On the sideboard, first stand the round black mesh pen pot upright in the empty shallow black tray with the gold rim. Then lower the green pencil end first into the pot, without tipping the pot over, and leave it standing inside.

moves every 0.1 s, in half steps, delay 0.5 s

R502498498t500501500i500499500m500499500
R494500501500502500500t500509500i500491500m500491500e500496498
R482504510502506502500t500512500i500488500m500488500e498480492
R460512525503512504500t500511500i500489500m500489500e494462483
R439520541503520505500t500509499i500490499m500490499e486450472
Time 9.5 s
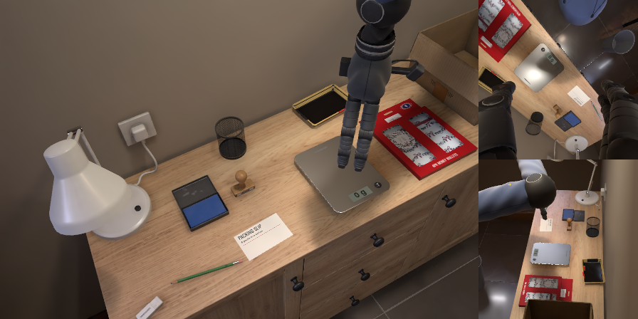C550 R552644387500600500468500405152t500408677i515590678m485590678e633545455

R423526555503524505500t500507500i500489500m500489500e478464472
R416528558506524507500t500506500i500490500m500490500e469496478
R414530560506526507500t500506500i500496500m500496500e462522483
R414530560506526509500t500507500i500497500m500497500e460532486
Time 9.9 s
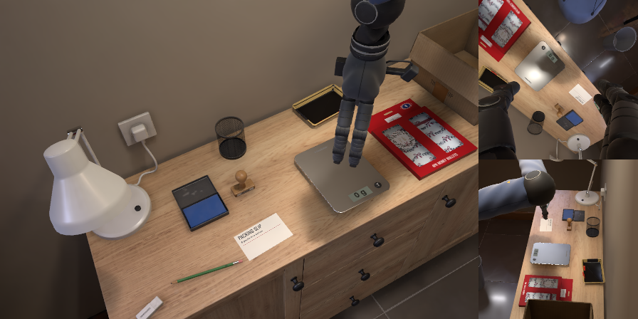C550 R549646389500600500466500406139t500418677i515580679m485580679e633543454

R414530559506526509500t500499500i500497500m500497500e458532482
R414532557506526509500t500506501i500490500m500490500e452534477
R414532557506526509500t500501500i500500499m500500499e450536474
R416534558508526509500t500509500i500495500m500495500e449538472
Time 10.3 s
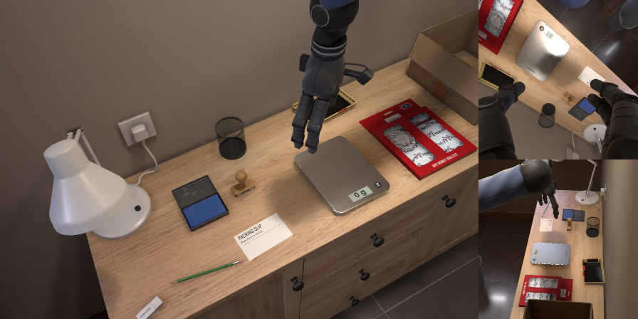C550 R533652400497600503450501413118t500427677i515568678m485568678e628536448

R416538558508526509500t500500499i500504500m500504500e444542467
R418540556506528509500
R419544553506524509500
R423548551506518507500
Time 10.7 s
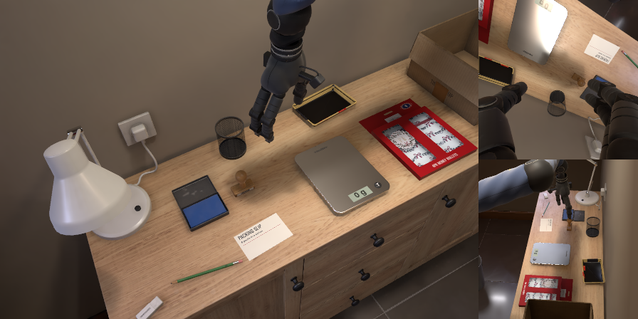C550 R514659414494600507434501425108t500432678i515562678m485562678e618541443

R433548542505510505500
R448544535503504504500
R466534523
R480522514
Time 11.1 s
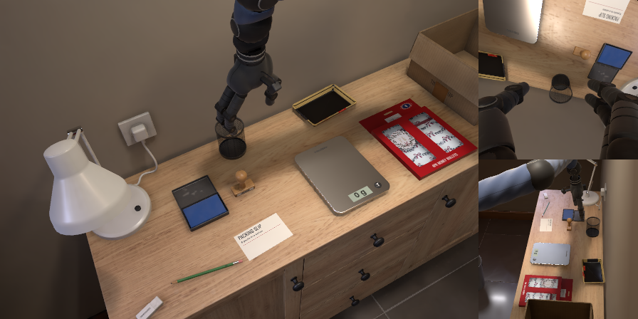C550 R495668427492599512420501440108t500434677i515564678m485564678e607549436

R491510506
hold
hold
hold
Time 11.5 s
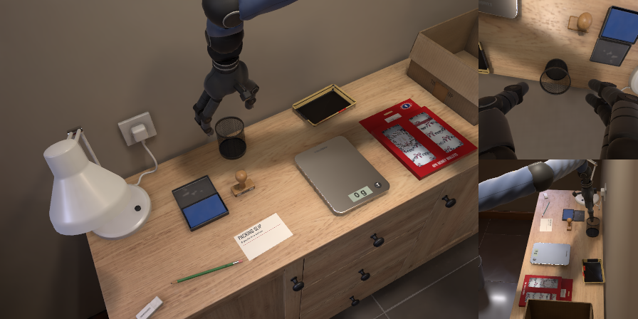C550 R482679436492599514416501445109t500433677i515565678m485565678e596560427

hold
hold
R503496495
R505494495
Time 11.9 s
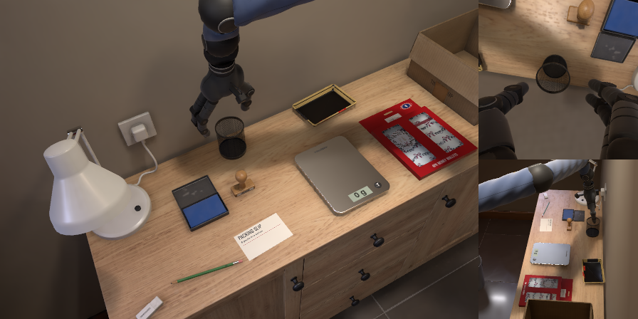C550 R480681438491599514417500445109t500433677i515565678m485565678e593564425

hold
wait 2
R502510502
R506524507
R508542511500502500500
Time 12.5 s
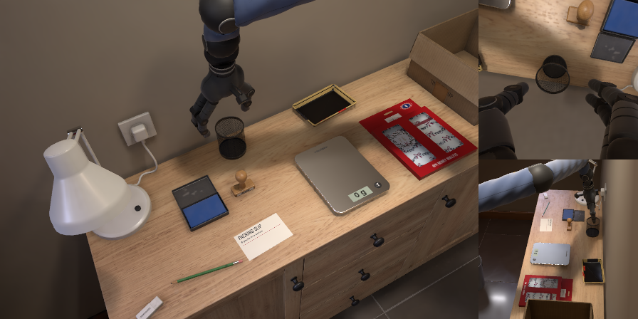C550 R480681437491598515417500445109t500433677i515565678m485565678e594563426

R508550511
R506554507
R504548501
R502532498
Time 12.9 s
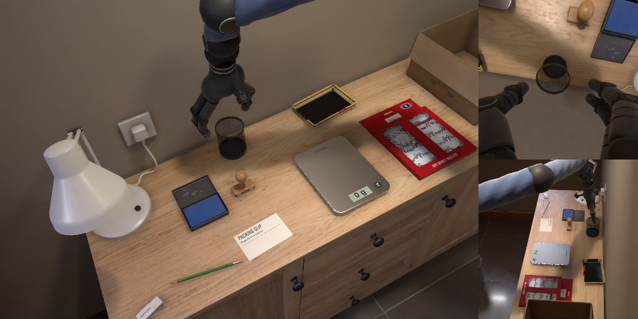C550 R480682438491598514417500445109t500433677i515565678m485565678e594564426

R502518498
R502506498500500502500
hold
hold
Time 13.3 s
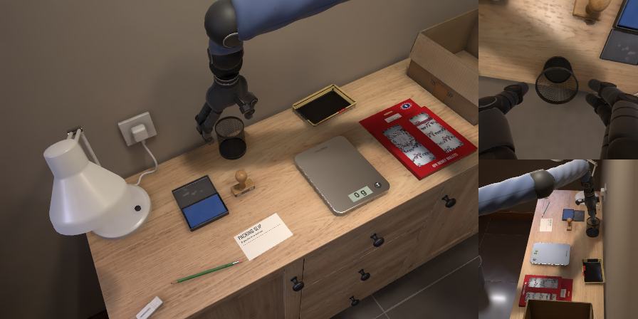C550 R481693440491599514416500446109t500433677i515565678m485565678e593571427

hold
hold
hold
R501494496
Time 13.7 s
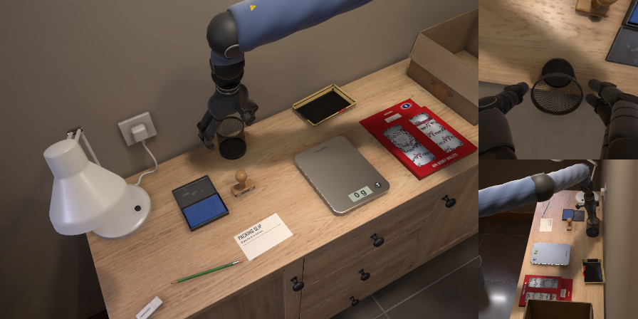C550 R481699441491599515416500446109t500433677i515565678m485565678e593575427

hold
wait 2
Rt500510500i500492500m500492500
Rt500514500i500489500m500489500
Ri500488500m500488500
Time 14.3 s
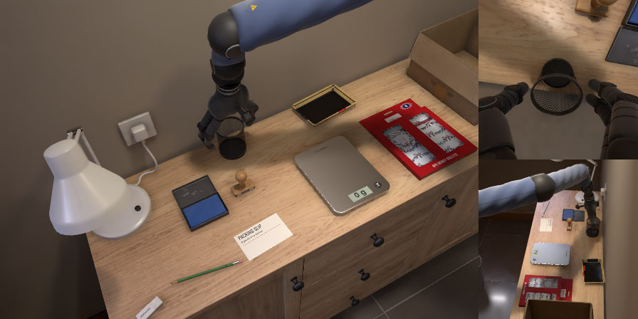C550 R481698440490598514416500446109t500433677i515565678m485565678e593575427

Ri500488500m500488500
Rt500503500i500488500m500488500
Rt500503500i500489500m500489500
Rt500506500i500495500m500495500
Rt500501500i500499500m500499500
Rt500504499i500497499m500498499
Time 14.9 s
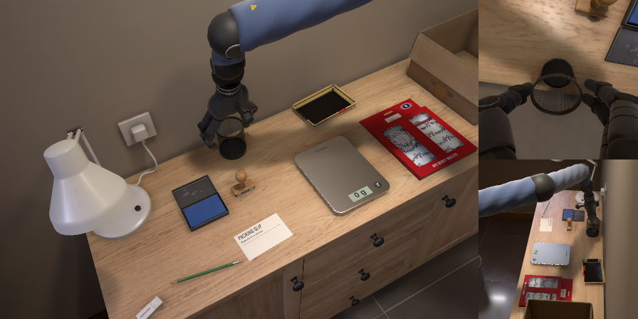C550 R481698440490598514416500446088t500445677i515556678m485556678e593574427

Rt500509499i500493499m500494499
Rt500511499i500491499m500492499
hold
R504490497t500513499i500488499m500490499
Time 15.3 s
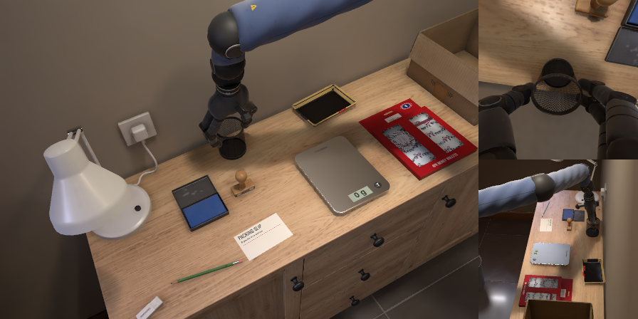C550 R481698440490598514416500446073t500448677i515545678m485544678e593574427

R504480499
R511460504
R524440509
R547434521e536460536
R572442532e558456553
R590456543
R598474547
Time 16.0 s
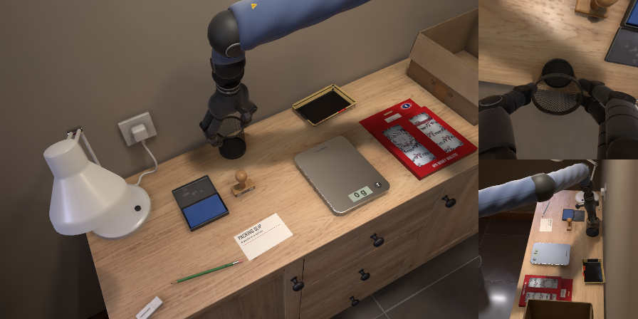C550 R482697440490598514416500446071t500450676i515544678m485542678e593574427

R599488547
R599496547
R598496547500500498500e581496555
R600498549e582494551
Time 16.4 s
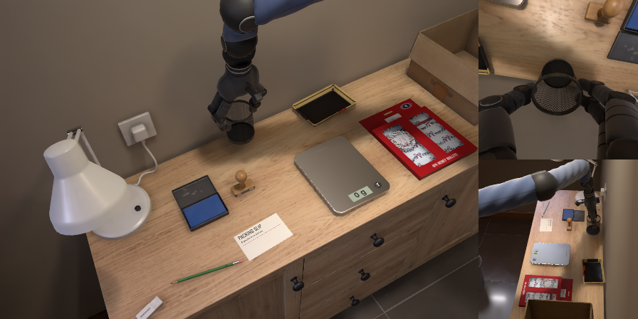C550 R491685445490598515416499446070t500450676i515543678m485542678e603564437

R599496547
R599498547
R595500546
R589502545
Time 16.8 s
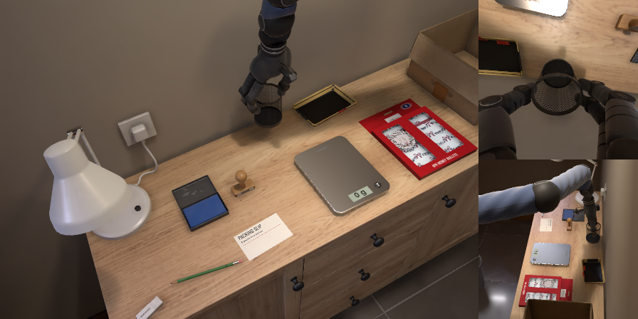C550 R511682455490598515416499445070t500450676i515543678m485542678e623560453

R579506539e567508527
R566508531
R545508521
R528508515e520522510
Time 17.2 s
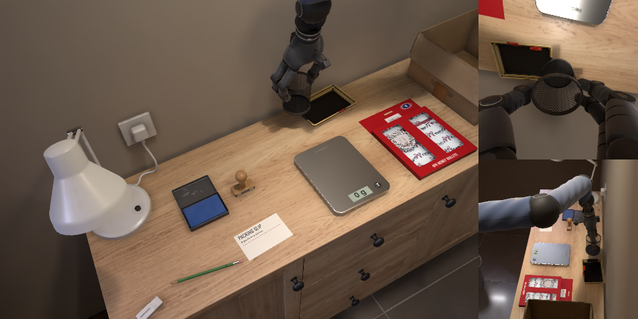C550 R533682466490598515416500445070t500450676i515543678m485542678e643559464

R513504505e509522506
R506500501
hold
hold
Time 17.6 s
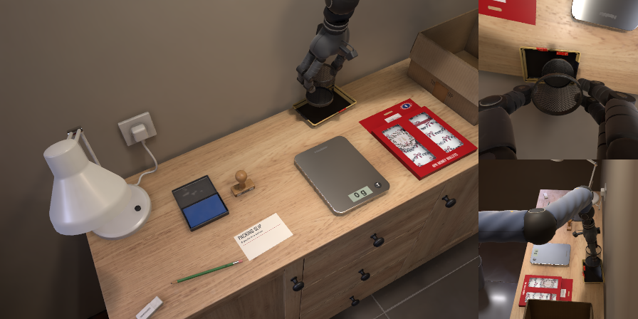C550 R550684475490598515416500445070t500450676i515543678m485542678e659560471

hold
R502510498
R500528500
R500542502e490536502
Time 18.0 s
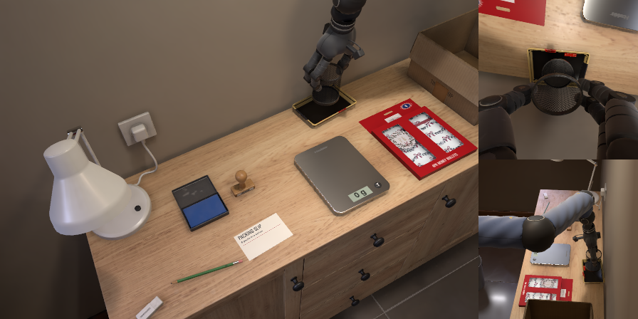C550 R553686478490598515416500445070t500450676i515543678m485542678e663563473

R500544502e493546504
R502534500e495540503
R502520498e496520501
R501508496
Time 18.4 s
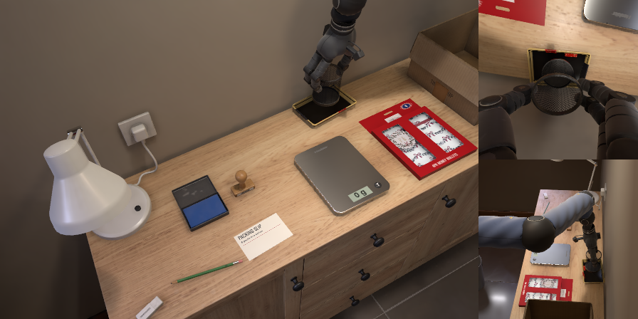C550 R554688478491598515416500445070t500450676i515543678m485542678e663564473

R501504496
hold
hold
R502500500i500489498m500492499
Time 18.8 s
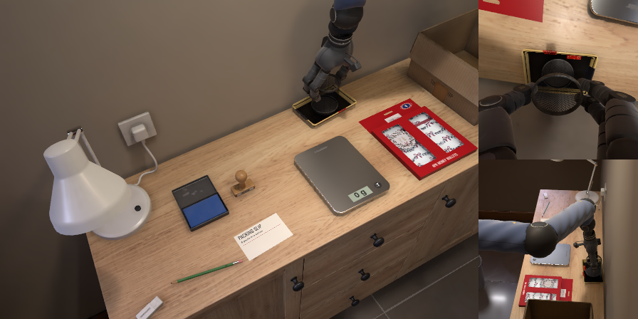C550 R553697479491599515416500445070t500450676i515543678m485542678e662571473

Rt500505502i500497501m500499502
Rt500488505i500513504m500517505
Rt500469503i500533503m500537503
Rt500463499i500537500m500542498
Ri500529497m500528496
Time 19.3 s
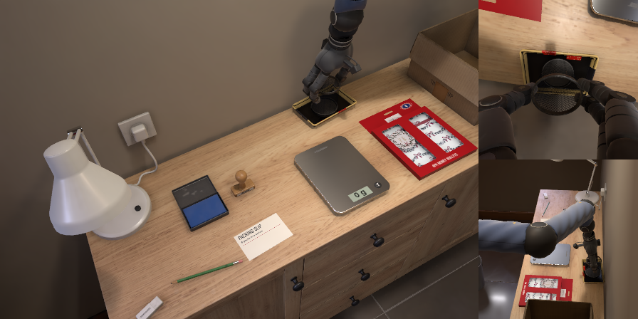C550 R553698479490598515416500445070t500450676i515543678m485542678e661571473

Rt500487497i500516497m500516496
Rt500493498i500511497m500508498
hold
R502494498t500502499i500498499m500496500
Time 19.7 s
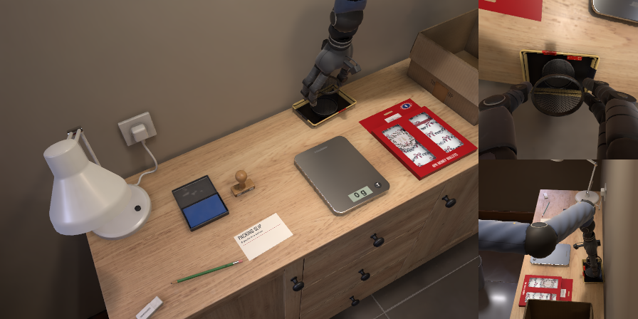C550 R553699479491598515416500445113t500430681i515564683m485567683e661572473

R501474496t500511500i500489500m500488500
R502448491500498500500t500511500i500488500
R501420484500494500500t500510499i500489499m500490499
R496406470500488498500t500508499i500490499m500490499
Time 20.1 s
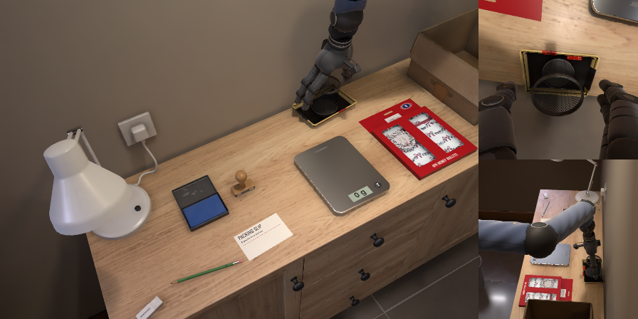C550 R553699479491598515416500445152t500409677i515588679m485590678e661571473

R476426444499480496500t500506500i500489500m500489500e473464487
R458460417499472494500t500506500i500488500m500488500
R447488403499470494500t500507500i500487500m500488500
R445502401499470494500t500508500i500488500m500488500
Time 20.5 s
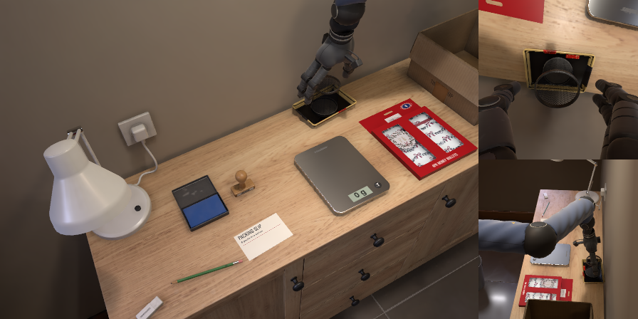C550 R554692478490598514417500444136t500419677i515578679m485578679e663570473

R447506401499470496500t500508500i500488500m500488500e424492469
R449506400499470496500t500508500i500488499m500488500
R449504400497468496500t500509500i500488495m500488497
R447506401497468496500t500509500i500488489m500488491
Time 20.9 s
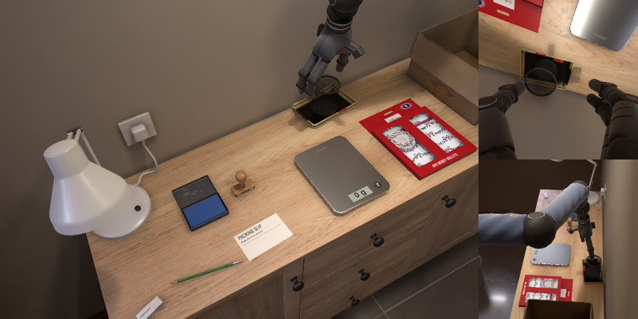C550 R547679465490599512427501432115t500428677i515564678m485565678e659563471

R445506403497470496500t500510500i500486484m500487486e422502457
R445506401497470496500t500510499i500489487m500488485e421496451
R447506401499470496500t500511495i500489492m500489490
R449506400499470496500t500512489i500490497m500490495
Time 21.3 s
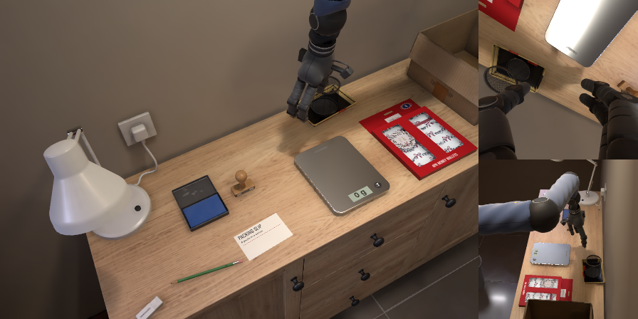C550 R535681444491599510445503417090t500437677i515549677m485551678e643560465

R447506401497468496500t500512485i500489500m500490499
R447506403497468496500t500513486i500495500m500495500e424504438
R447506403499470496500t500510492i500495500m500495500e425502434
R447506401499470496500t500507497m500496500e426506429
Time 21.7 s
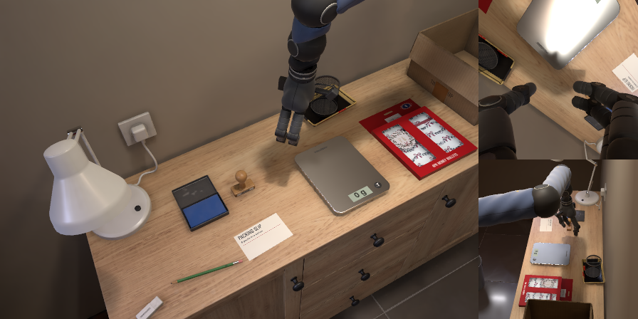C550 R523683423493600506465503406061t500449676i515533661m485534663e627560455

R445506401497470496500t500505500m500496500e428512427
R445508401498470498500t500505500e429514423
R447512403500470498500t500508500e430514416
R450518404499470496500t500506500e430518410
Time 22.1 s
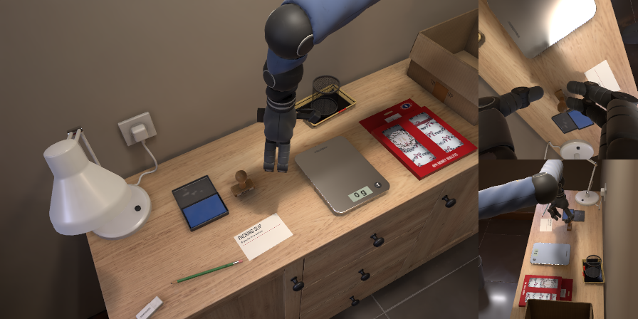C550 R512685402495600503488503401035t500466660i515523660m485524660e610560442

R450528406499472496500t500500499
R453540410500476498500t500501499i500498500m500498500
R457556419500486500500t500502500i500500501m500499500
R464564434t500502500i500499500
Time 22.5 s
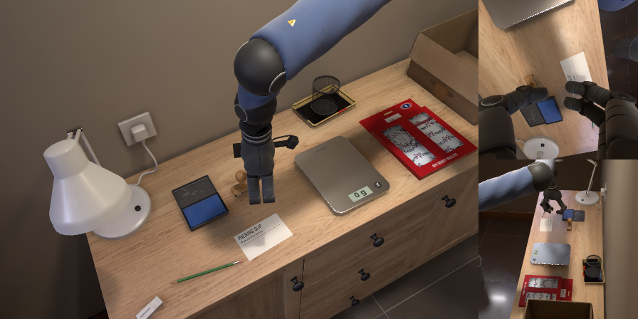C550 R499688381498600501511501401025t500473659i515520660m485520660e595561426

R475566448t500502500i500501500m500501500
R483556465e477546460
R490540480e485530475
R496524489
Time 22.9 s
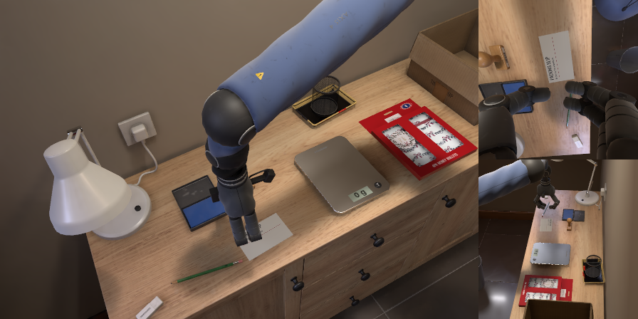C550 R489695361501600500530500405021t500476658i515520660m485520660e581566407

R499508494
R502502498
hold
hold
